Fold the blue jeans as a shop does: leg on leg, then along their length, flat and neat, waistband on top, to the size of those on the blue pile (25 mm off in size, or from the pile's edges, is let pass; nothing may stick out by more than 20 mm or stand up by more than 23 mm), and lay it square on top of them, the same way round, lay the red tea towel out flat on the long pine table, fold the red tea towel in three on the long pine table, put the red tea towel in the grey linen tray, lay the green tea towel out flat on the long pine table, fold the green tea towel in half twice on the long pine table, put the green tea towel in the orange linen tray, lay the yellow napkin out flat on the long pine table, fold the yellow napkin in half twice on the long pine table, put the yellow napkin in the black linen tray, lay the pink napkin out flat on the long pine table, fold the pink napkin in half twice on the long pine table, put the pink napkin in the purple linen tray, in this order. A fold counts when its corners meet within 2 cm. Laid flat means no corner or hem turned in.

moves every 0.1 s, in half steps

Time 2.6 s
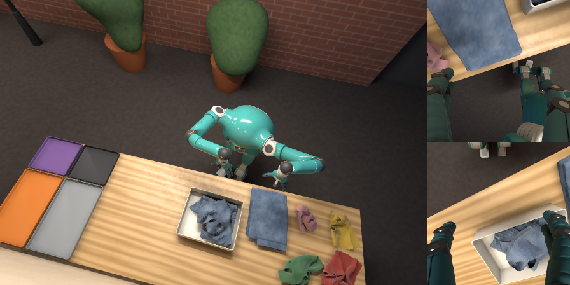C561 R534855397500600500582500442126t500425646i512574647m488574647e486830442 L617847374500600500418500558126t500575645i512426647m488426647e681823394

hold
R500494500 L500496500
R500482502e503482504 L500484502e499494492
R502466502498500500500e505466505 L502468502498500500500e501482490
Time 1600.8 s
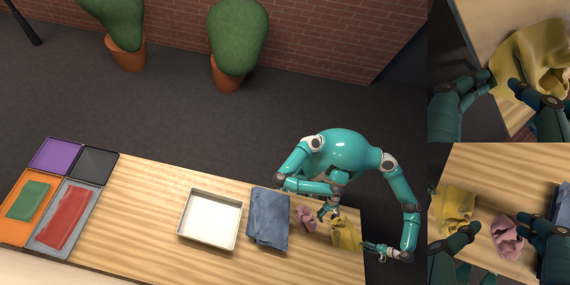C561 R694857321509588454401504488052t500465645i512534646m488534647e620825370 L778913289455584530430445546026t500522646i512479647m488479646e833854339

L499502502494500493500
L499502502493500489500
L499502502490500486500
L497500503490500484500
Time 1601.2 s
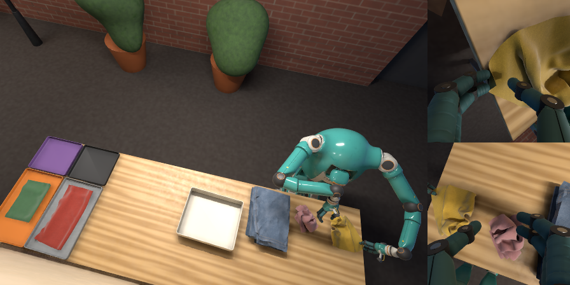C561 R694857321509588454401504488052t500465645i512534646m488534647e620825371 L778913289462589525426455549026t500522646i512479647m488479646e835853340

L497502505490500484500
L497502503490500484500
L497502503490500484500
L496502501489500482500
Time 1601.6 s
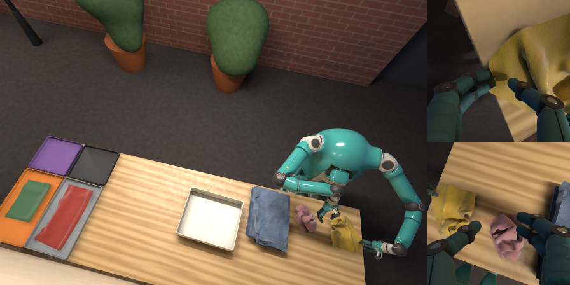C561 R694857321509588454401504488052t500465645i512534646m488534647e620825371 L777914290474595518421468552026t500522646i512479647m488479646e836851340

L498502501489500482500
L496504501490502484500
L497504503488502485500
L497504503488500485500
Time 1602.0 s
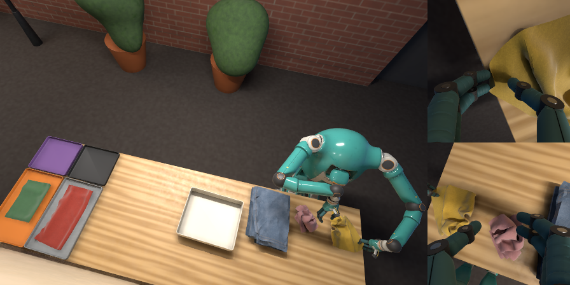C561 R694857321509588454401504488052t500465645i512534646m488534647e620825371 L777915290486599509418483555026t500522646i512480646m488479646e836849339

L497504503490500486500
L496502501493500487500
L498502501496500491500
L498502501497500495500i500498500
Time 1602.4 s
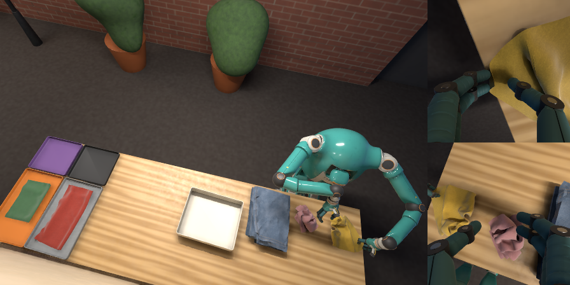C561 R694857321509588454401504488052t500465645i512534646m488534647e620825370 L777915290494600504417493555026t500522646i512480646m488479646e835849338

hold
Li500498501
Li500499501
hold
Lt500496500i500503500m500503500
L503502497t500495500i500505500m500504500
